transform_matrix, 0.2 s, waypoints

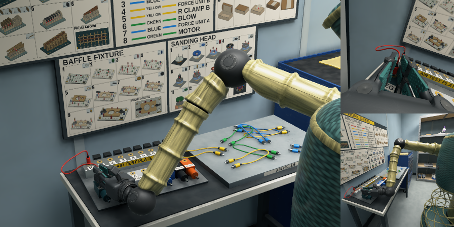R 846 225 83, 100 1 -4, 1 -100 0, 13. Base. Camera -415 921 931, 72 -57 -41, -63 -78 -2
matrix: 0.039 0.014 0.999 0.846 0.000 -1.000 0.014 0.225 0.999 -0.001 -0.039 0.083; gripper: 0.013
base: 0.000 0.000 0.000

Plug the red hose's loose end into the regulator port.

matrix: 0.056 0.015 0.998 0.846 0.002 -1.000 0.015 0.225 0.998 0.001 -0.056 0.084; gripper: 0.000
